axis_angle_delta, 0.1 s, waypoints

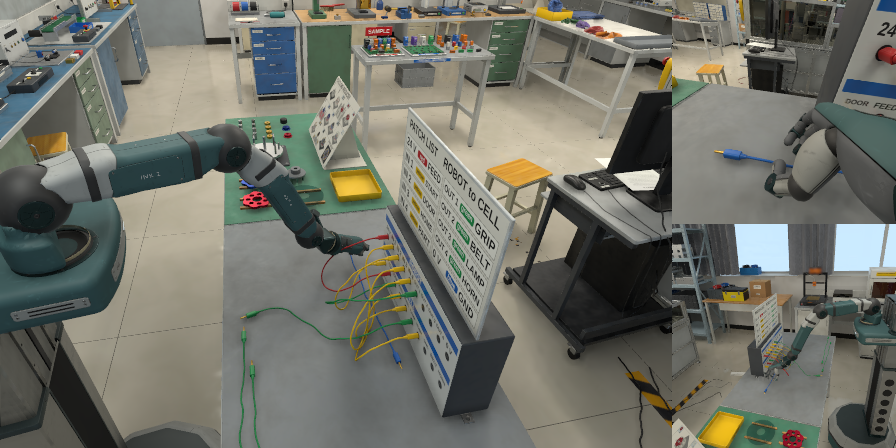R 718 245 38, 19 53 -82, 94 -33 0, 14, tips 17 27 106, 17 68 108, 6 44 74. Base. Camera 333 -722 889, 27 77 -58, 95 -32 1

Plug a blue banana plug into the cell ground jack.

position: 0.1 0.5 -0.2; rotation: 0.95 -0.17 -0.27 0.1; gripper: 1.4; thumb: 0.0 0.1 0.0; index: 0.0 -0.2 0.0; middle: 0.0 0.0 -0.1
base: 0.0 0.0 0.0
